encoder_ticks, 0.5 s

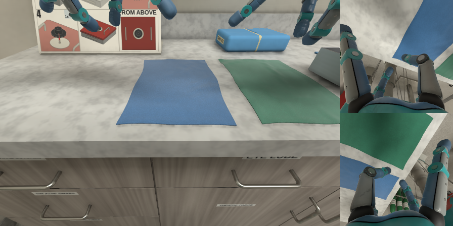R joints 75 54 -57 120 -86 100 101, 380 -181 125, 0 0 -100, -93 36 0, 29, tips 0 -24 122, 93 0 111, 0 18 122, -93 0 111. L joints 95 44 -75 109 -79 88 63, 393 92 137, 0 0 -100, 93 -36 0, 29, tips 0 24 122, 97 0 108, 0 -18 122, -97 0 108. Torso joints 478. Base. Head 0 39. Camera 163 0 163, 78 0 -63, 0 -100 0
2907,2668,1403,3410,1067,3183,3202,29,0,-24,122,93,0,111,0,18,122,-93,0,111,3132,2544,1192,3284,1148,3044,2767,29,0,24,122,97,0,108,0,-18,122,-97,0,108,478,0,0,2048,2049,2491

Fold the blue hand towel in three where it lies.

2915,2583,1370,3396,1031,3176,3042,29,0,-22,123,95,0,110,0,22,124,-95,0,110,3118,2534,1161,3325,1119,3007,3029,29,0,21,123,96,0,109,0,-21,123,-96,0,109,479,0,0,2048,2049,2491
